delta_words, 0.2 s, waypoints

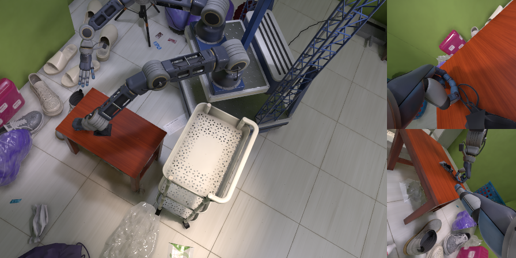R -307 1449 927, 1 99 -11, -8 -10 -99, 27, tips 47 87 62, 22 122 80, 4 131 84, -15 119 85. L -308 1488 643, 0 100 1, 97 0 -25, 0, tips 15 -32 91, 17 -41 91, 5 -37 54, -8 -35 48. Camera 1842, 14 90 41, 99 -16 0

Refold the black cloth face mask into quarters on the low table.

R right 0 close 1i500500500m500500501r499502497 L right 2 down 3 near 2 ccw 2 open 1t500496498i500503498m500500500r500501501
